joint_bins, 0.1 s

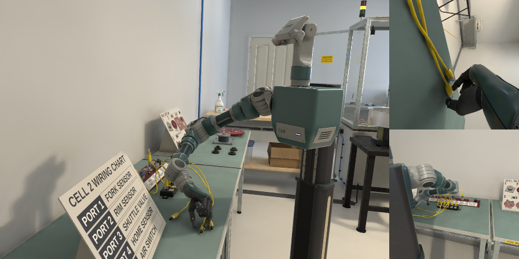R joints 46 49 -73 95 120 -51 -137, 457 -37 20, 41 55 -72, -75 66 7, 9, tips 15 31 125, 15 65 126, 6 43 74, -10 40 66, -21 39 60. Torso joints 738. Base. Camera 1014 788 535, -53 -83 -18, -85 53 3

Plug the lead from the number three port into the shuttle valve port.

128 128 128 127 128 128 128 20 128 128 128 128 128 128 128 128 128 128 128 128 128 128 128 128 128 128 128
